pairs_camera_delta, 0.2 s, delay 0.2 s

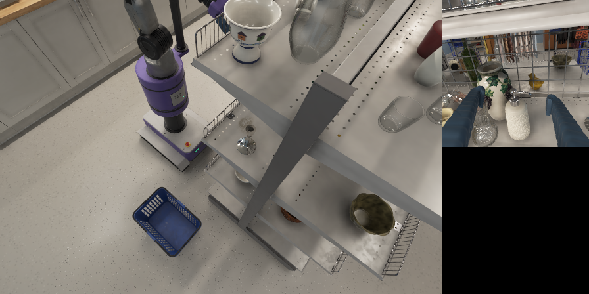R 210 -370 916, 77 60 22, -57 80 -18, 155. Camera 1849, 2 -47 -88

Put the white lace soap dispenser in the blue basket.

position x=+6 y=+15 z=+3 rotation rx=-5.1 ry=+0.6 rz=-3.9 grip=-52
